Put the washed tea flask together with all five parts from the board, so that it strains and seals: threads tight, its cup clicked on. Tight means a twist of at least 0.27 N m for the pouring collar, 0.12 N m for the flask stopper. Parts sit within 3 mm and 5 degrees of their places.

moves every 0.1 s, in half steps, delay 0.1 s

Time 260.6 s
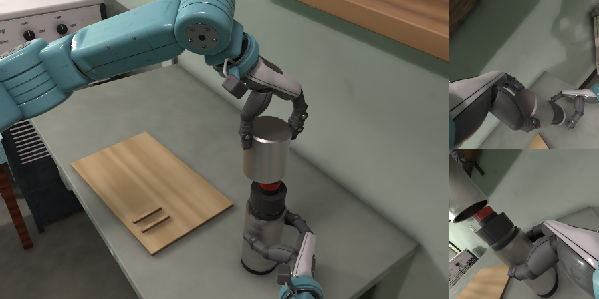C538 R527644374436518575576500565064t515509624i521588626m504588625e512644256 L524594376499600500410499456063t514493624i521415625m504414625e436575379

L505522494
L504530498
L503532500
L502520501
Rt501537492i500476498m499486499
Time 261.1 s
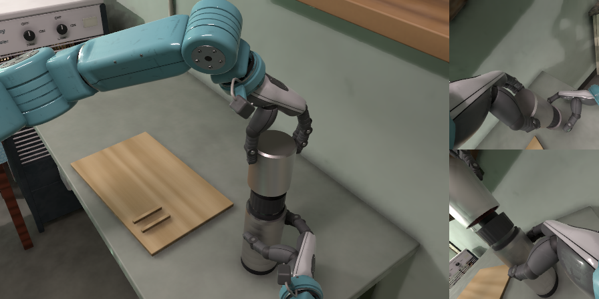C538 R527644374436518575576500565064t515509624i521588626m504588625e512644256 L526600374499600500410500456063t514493624i521415625m504414625e437578379

L500502500t504466494
hold
hold
hold
hold
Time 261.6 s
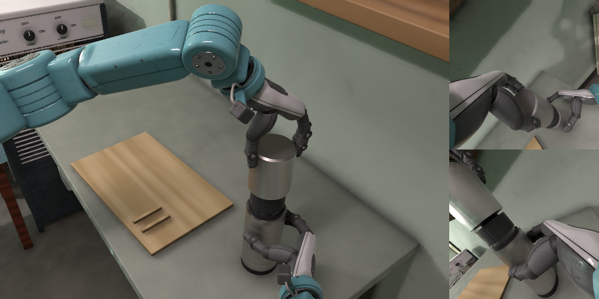C538 R527644374436518575576500565064t515509624i521588626m504588626e512644256 L526601374499600500410500456063t516493624i521415625m504414625e437579379

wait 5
L500502500
L502504501
L502506501
L500508500
L500512500t501466494
L500512500
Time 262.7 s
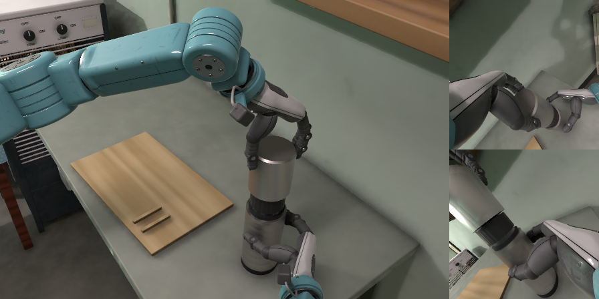C538 R527644374436518575576500565064t515509624i521588626m504588626e512644256 L526603374499600500410500456063t516493624i521415625m504414625e437579379

L501512498
L498512499e493500505
L498512499
L500510500
L500512500
